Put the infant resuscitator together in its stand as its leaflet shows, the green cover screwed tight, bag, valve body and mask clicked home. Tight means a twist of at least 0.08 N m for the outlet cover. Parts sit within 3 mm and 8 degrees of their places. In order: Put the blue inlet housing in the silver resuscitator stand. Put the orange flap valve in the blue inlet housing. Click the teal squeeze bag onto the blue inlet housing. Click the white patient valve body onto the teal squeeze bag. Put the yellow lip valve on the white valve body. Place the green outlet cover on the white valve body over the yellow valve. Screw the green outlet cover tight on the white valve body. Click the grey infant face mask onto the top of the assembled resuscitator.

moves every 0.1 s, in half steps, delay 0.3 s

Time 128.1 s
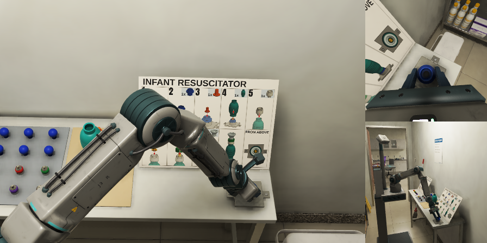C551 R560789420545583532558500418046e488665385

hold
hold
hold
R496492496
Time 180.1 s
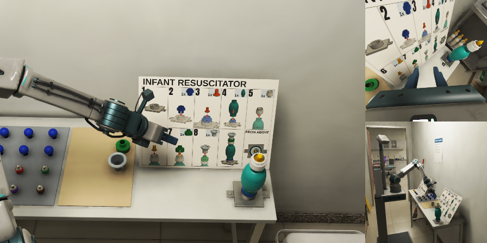C551 R493752435558576528576462447038e389655399

R409522517483464501500e449506473
R410522516485464502500
R412522517485464502500
R420522517485462502500
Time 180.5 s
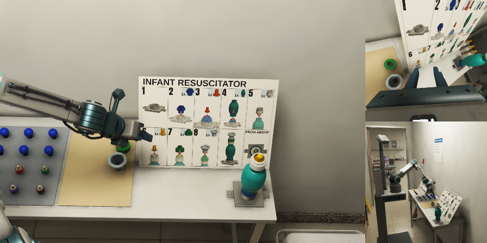C551 R474756439550580533586457473038e377657394

R437522516485462502500
R455522516483464501500
R470520518483464501500
R480520517485464502500e502518513
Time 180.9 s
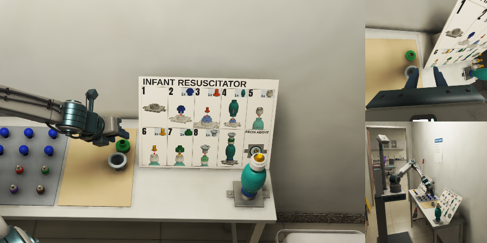C551 R458761442539585536590457502038e371658390

R487520515486462501500e506520517
R489520515486462501500e512518519
R494520516485462502500e518514522
R498520514483464501500
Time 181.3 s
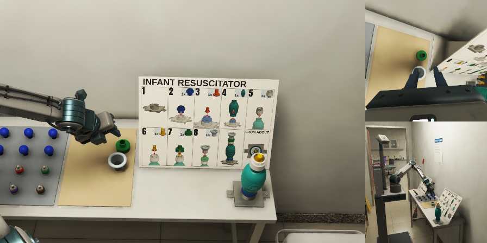C551 R453765445529589535587460530038e371661392

R501520514483464501500
R501518514483464501500
R504518514485464502500
R504520514486462501500
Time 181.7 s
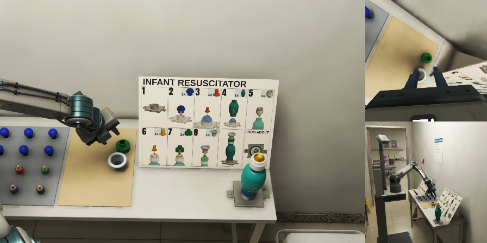C551 R452769448520593531576465555038e375664396

R504520514486462501500e522524523
R504520514483464501500
R504518514483464501500
R505518513483462501500
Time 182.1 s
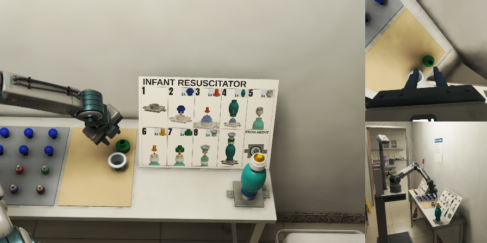C551 R452773451511596525558473577038e381667401

R505518513486462501500
R506520514486464501500
R506520514483464501500e521530519
R506518514483464501500e521532519
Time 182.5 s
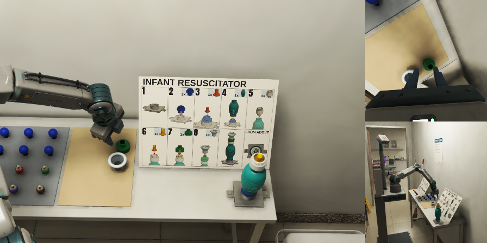C551 R453777453505599516536483592038e386671405

R505518513483464501500e521528516
R505516510486468501500e522524515
R505512507490476502500e516516509
R503506506494484500500
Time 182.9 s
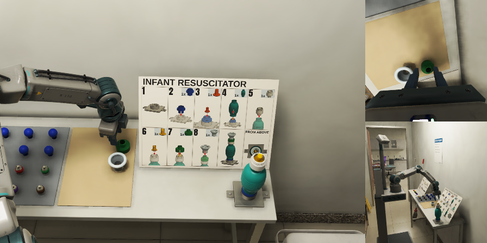C551 R454781456501600505511495599038e391677409

hold
hold
hold
R500500500
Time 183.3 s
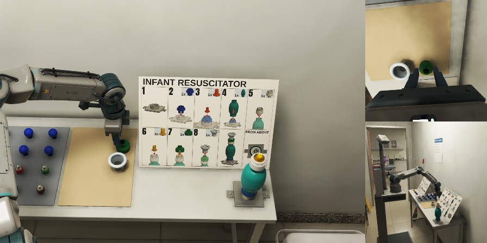C551 R455783457500600500499500600038e393680411

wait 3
R506508500
R513518498
R518530498
R517534499
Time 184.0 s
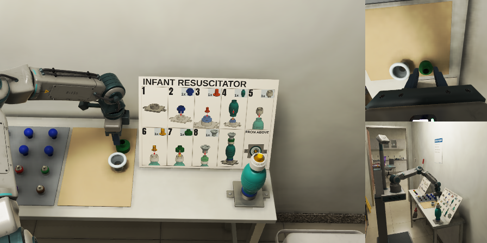C551 R455783457500600500499500600038e393680411

R510532501
R504526501
R500514500
hold
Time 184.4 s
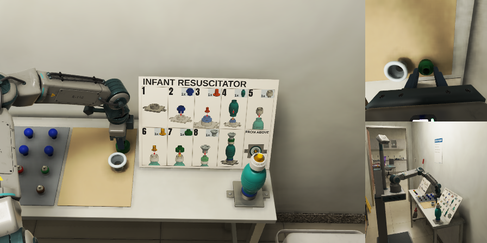C551 R458790457500600500499500600038e397684413

hold
hold
hold
R500500500500500500462
hold
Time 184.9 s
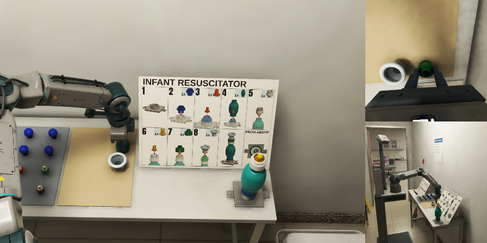C551 R458792457500600501499499600038e397685413

hold
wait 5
R499492499
R493476496e487486494
R481454488e472470486
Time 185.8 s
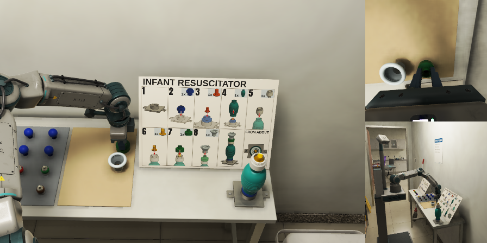C551 R458792457500600500499500600022e397685413

R469434477e461450475
R469418466e459434468
R477406457e463428464
R490414461
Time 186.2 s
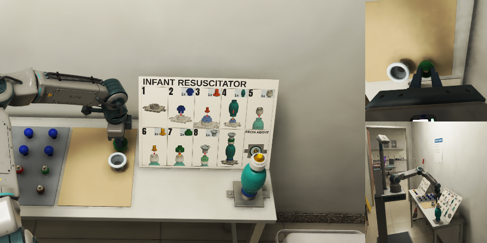C551 R455783455500600501499499600022e392679410

R500436470499498501500
R505464483
hold
R501498499499498499500
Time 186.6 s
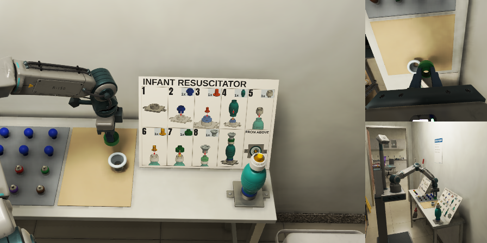C551 R452767448500600501498499600022e387666404

hold
hold
R510486492500496500500
R523472486500490500500
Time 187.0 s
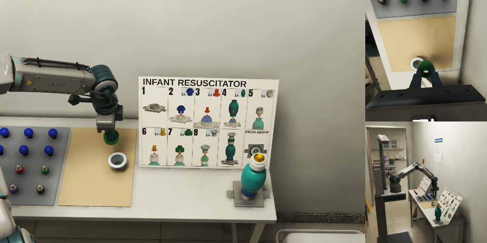C551 R452765447500600500497500600022e387664403

R556458480500480500500e534472501
R584456476500470500500e556474510
R605458476500462500500e574472513
R611460476499460499500e583478516
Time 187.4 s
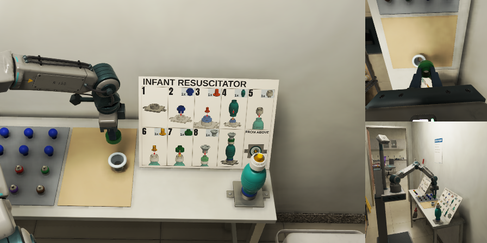C551 R457760445500600500489500599022e390661403

R612462478499460499500e586482513
R614464479499460499500e588484510
R614464479499458499500e589486506
R612464478499458499500e589488503
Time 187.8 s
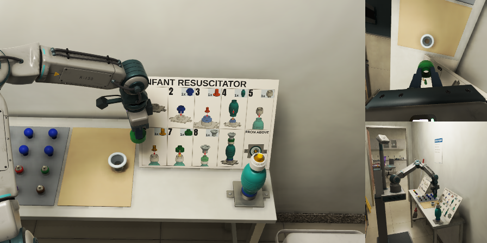C551 R479752440500600500463500593022e406656406

R612462478500458497500e591490498
R612462478500460497500e590494496
R612462478499460499500e593498493
R611464479499460499500e594500488
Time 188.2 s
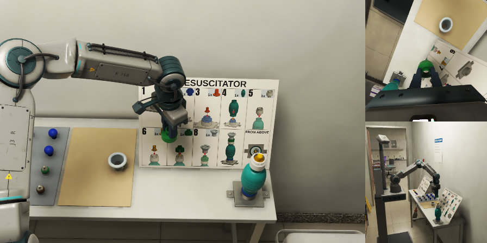C551 R502744436500600500437500578022e424653406

R611464479499458499500e596504484
R611464479500458500500e595510481
R611470476500458500500e598516478
R611480476499460499500e599524474
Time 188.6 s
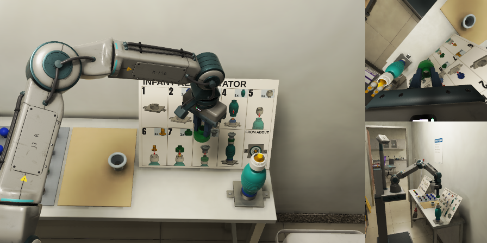C551 R525737432500600500417500556022e444653404

R608496476499460499500e599534471
R601508478500462500500e596542468
R580516481501470499500e575536474
R553516486501480499500e550528481
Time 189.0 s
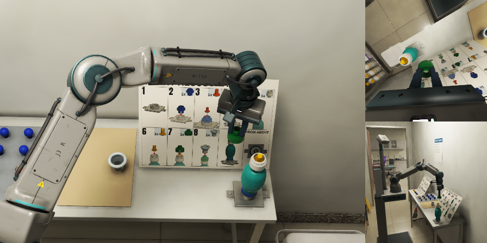C551 R547733427500600500405500530022e464658399

R524508495
R507502498
hold
hold
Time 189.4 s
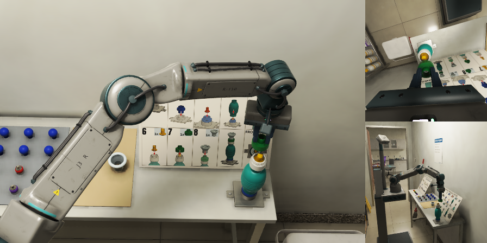C551 R559736424500600500401500515022e476665395

hold
R500500500500498500500
hold
hold
R498502487
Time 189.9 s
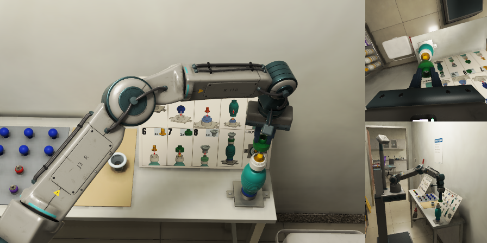C551 R559736424500600501401500515022e476664395

R497502476
R496502469
R497506470
R498516482
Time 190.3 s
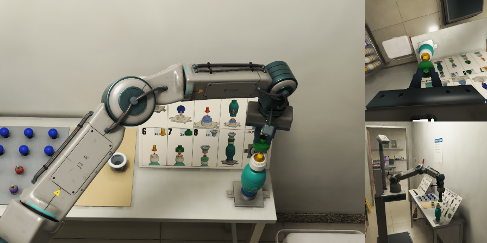C551 R559736423500600501401500514022e475663395

R500522492
R500528500
R500528500
R500526500
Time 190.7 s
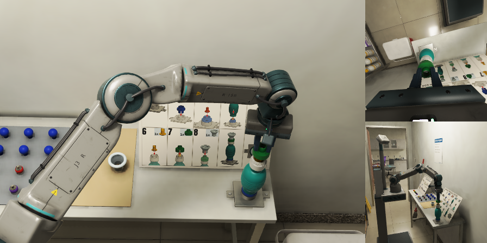C551 R559738418500600501401500514022e474662395

R500520500500508500500
R500512500500546500500e498518511
R501510501500590500500e492524517
R501510501500614500500e492526517
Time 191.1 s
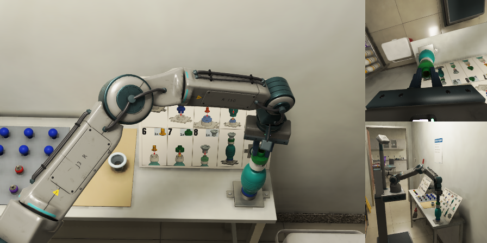C551 R558743418500600501401500514022e475664395

R501510501501620499500e492522515
R500510500503620500500e491520513
R499510501503620500500e492520515
R500510503503620500500e494520513
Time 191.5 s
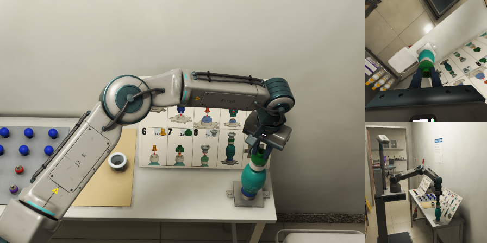C551 R559743418500600500427500568022e474668398

R500508503503620500500e495522512
R500508503503620500500e496520510
R500508503503620500500e495520509
R499508501503620500500e495518509
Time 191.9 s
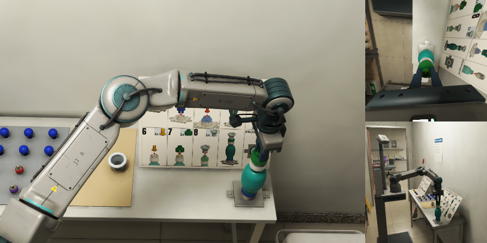C551 R559743418500600500502500600022e473671400

R499508501506620500500e493518510
R500508503506620500500e495516509
R500508503503620500500e496518507
R500506503503620500500e497514506
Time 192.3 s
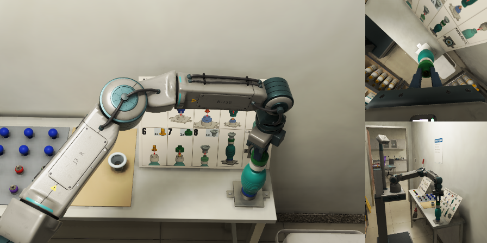C551 R559743418500600499576500565022e472675402

R500506503504620498500
R500506503504620498500e498518509
R500506503503620500500
R500506503503620500500
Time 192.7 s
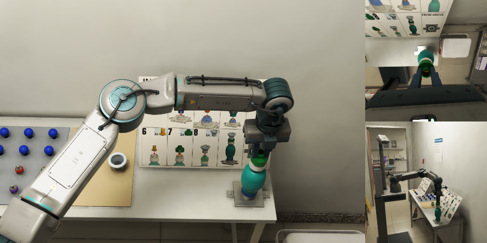C551 R559744418499600500599501488022e472677403

R501506501503612500500
R500506500503574500500e496512504
hold
R500506503
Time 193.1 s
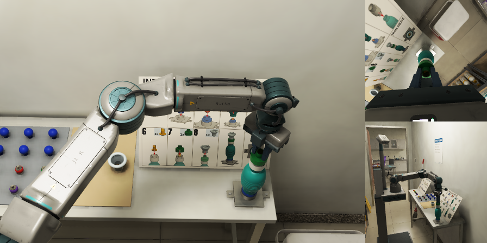C551 R559744418500600500558500418022e471679403

hold
hold
R499502501500500500539
R499498501500494500500
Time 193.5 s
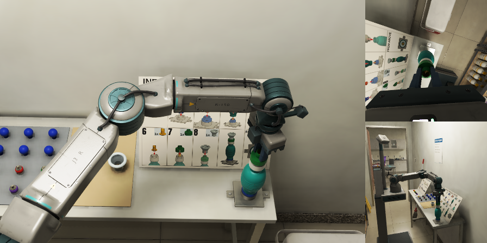C551 R559744418500600500538500408022e471680404

R499498501500454500500
R500498500500412500500
R501498499499386499500e500488497
R501498499499382499500
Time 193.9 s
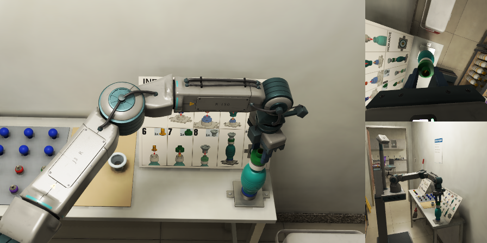C551 R558744418500600500542500409061e471680404

R500500500499382499500e500490497
R500498500497382500500
R500500500497382500500
R500500500497380500500e500486494
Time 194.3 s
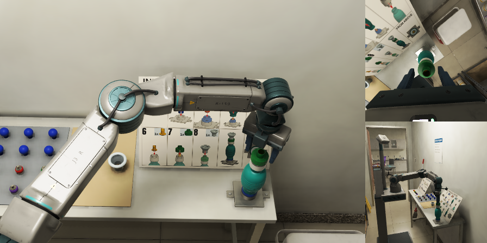C551 R559743418500600500594500465061e471677403

R500500500499380499500
R500500500497382500500e501490496
R500498500497382500500
R500500500497382500500
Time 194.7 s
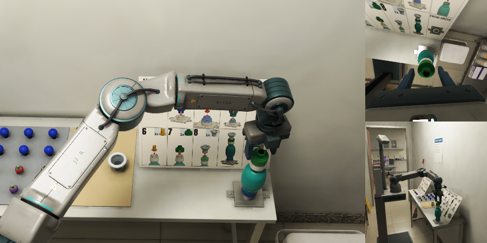C551 R559743418500600500588500547061e472674402

R500500500499382499500e502482491
R501500499497382500500
R501500499497382500500e502488491
R500500500497382500500
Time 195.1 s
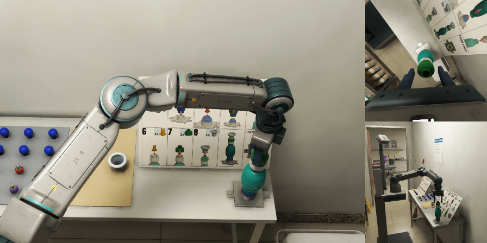C551 R559743418500600500525500597061e473671400

R497500500497382500500
R500498500499382499500e504482490
R501500499499382499500
R501500499497382500500
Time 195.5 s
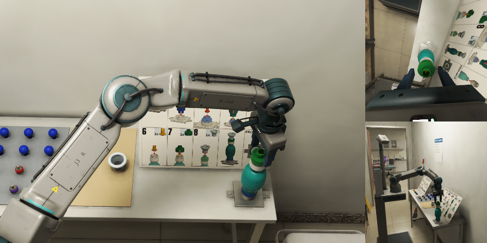C551 R559744418500600500445500584061e474667398

R500498500497380500500e506484487
R499500499497380500500
R500500500499382499500
R501500499499382499500
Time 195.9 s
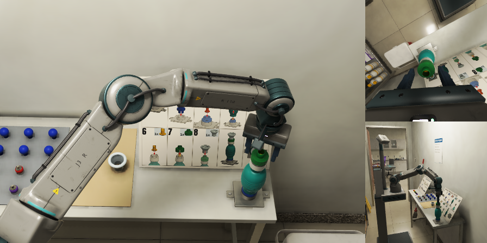C551 R559743418500600500401500515061e475664395

R501500499499382499500e506486487
R500502500497390500500
R499518501497428500500
R500530500
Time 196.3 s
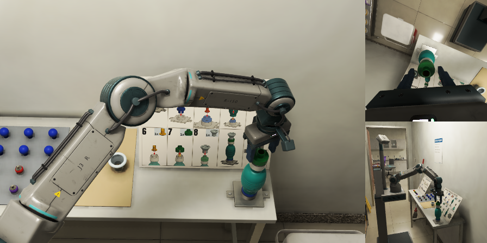C551 R559743418500600501423500437061e477660392

R500526500
hold
R500500500501500499500
hold
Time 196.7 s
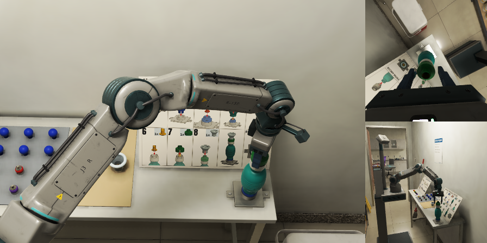C551 R559747418500600500456500410061e479661392

hold
R500500500500500500460
R500500500500500500460
R500500500500500500460
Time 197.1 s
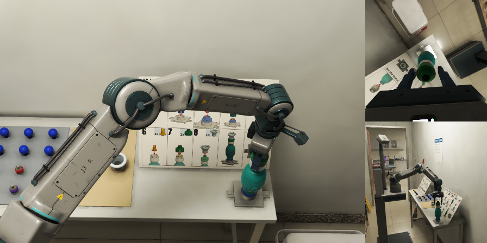C551 R559748418500600501456501410061e478661392

R500500500500500500490
R500500500500500500490
R500506500500500500490
R500510500500508500500
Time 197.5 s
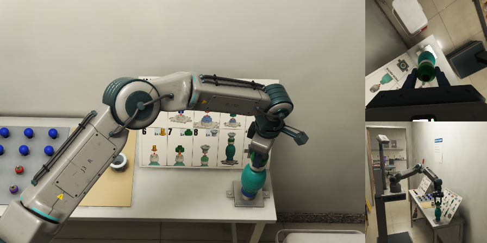C551 R559748418500600501456501410045e478661392

R500512500500546500500
R499512501501590501500
R499510501501614501500e488522519
R499510501503618500500e487522520
R499510501503620500500e487524520
R500510500503620500500e490522518
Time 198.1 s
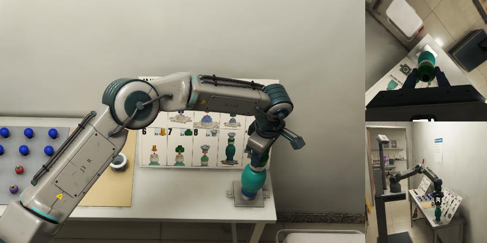C551 R559748418500600500424500435045e477663393

R501510501503620500500e491522516
R500510503503620500500e492522515
R499510501503620500500e492522515
R499508501503620500500e492522515
